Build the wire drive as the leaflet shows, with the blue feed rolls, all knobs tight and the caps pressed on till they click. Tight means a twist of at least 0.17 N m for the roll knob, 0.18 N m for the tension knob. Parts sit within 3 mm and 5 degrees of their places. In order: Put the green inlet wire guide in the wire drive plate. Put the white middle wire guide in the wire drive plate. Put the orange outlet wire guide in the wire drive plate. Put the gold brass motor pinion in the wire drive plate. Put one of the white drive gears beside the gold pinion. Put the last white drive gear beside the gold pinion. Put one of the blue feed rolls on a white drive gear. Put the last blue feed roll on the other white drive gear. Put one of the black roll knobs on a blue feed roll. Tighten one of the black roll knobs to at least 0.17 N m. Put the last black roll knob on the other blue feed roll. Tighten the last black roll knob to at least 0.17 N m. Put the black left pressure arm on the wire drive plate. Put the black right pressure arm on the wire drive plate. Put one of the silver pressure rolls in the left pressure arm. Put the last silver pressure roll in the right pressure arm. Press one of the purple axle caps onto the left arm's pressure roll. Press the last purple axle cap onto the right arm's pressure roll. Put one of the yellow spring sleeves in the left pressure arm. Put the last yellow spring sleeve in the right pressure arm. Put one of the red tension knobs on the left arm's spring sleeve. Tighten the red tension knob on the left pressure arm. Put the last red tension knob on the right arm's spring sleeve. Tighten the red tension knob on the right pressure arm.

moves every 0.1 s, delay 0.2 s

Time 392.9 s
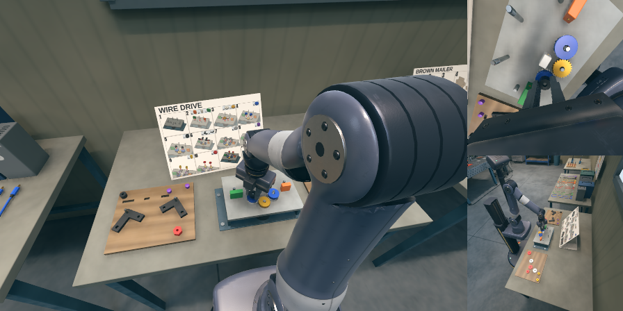C546 R516644347499600500571500429022e529529286 E490546

R501500501500551499500
R502500501500552499500
R502500501500552500500
R502500501500552500500
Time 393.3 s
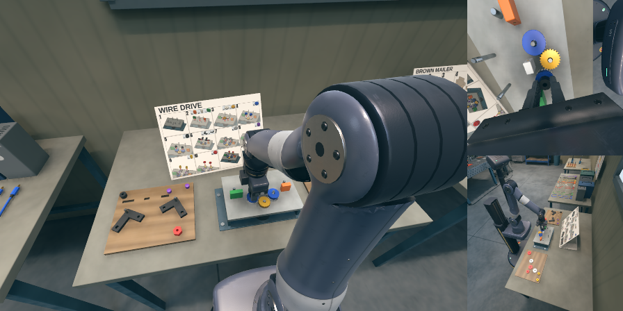C546 R515644347500600500501500400022e529529286 E490546

R502500501500547499500
R502500501500537499500
R501500501500528500500
R501500500500520500500
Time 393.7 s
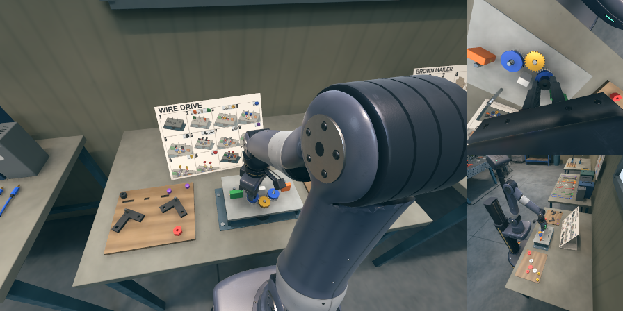C546 R516644347500600500439500421022e529529286 E490546

R501500500500512500500
R501500500500506500500
hold
hold
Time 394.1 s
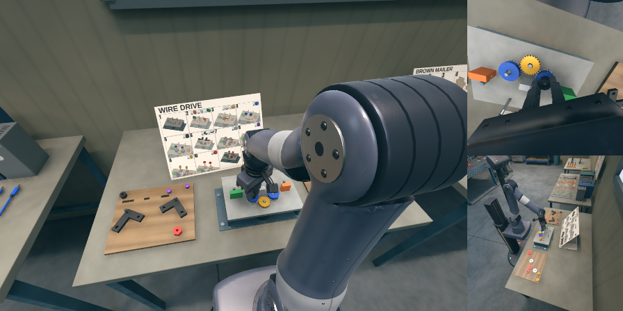C546 R516644347500600500425500434022e529529286 E490546

R501500500500501500514
R501500500500501500507
hold
hold
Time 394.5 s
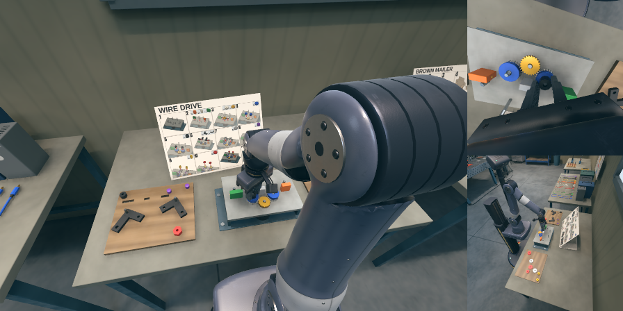C546 R516644347500600500424500435032e529529286 E490546

R500500500
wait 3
R501493499
R499486499
R493479499
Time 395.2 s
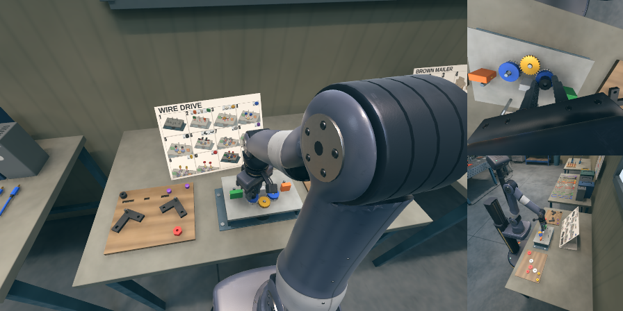C546 R516644347500600500424500435029e529529285 E490546

R483474501500498500500
R467477504500493500500
R453484507500487500500
R444493507500481500500
